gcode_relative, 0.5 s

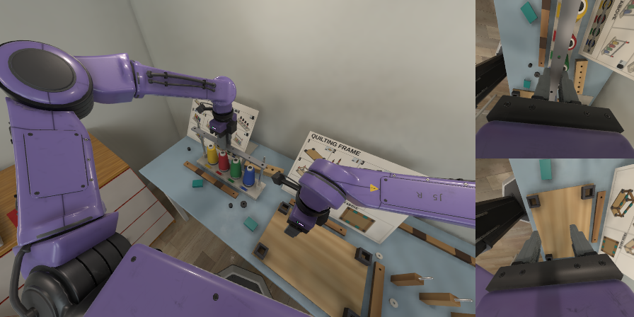R 320 -80 1031, 0 0 -100, 97 -26 0, 58. L 530 214 1052, -2 0 -100, 95 -30 -2, 21. Base. Camera 123 25 1492, 61 21 -76, 32 -95 0

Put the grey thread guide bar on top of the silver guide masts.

T2 G91 G1 X24.7 Y0.7 Z13.4 A0.1 B-0.2 C0.4 S0.0
